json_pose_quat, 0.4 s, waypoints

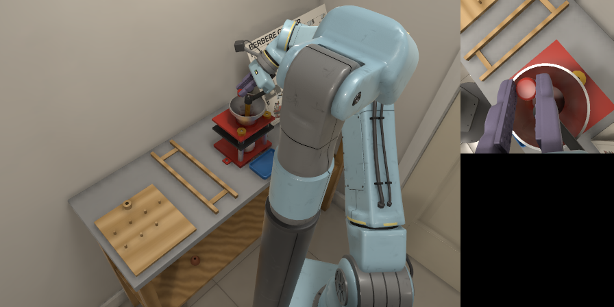R 560 353 1058, -31 64 -70, 90 44 0, 19. Base. Camera -264 200 1705, 65 15 -74, 22 -98 0
{"arm": {"position": [0.560, 0.353, 1.058], "rotation": [0.326, -0.490, -0.783, -0.204], "gripper": 0.019}, "base": [0.000, 0.000, 0.000]}

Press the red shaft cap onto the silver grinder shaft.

{"arm": {"position": [0.578, 0.332, 1.052], "gripper": 0.000}}
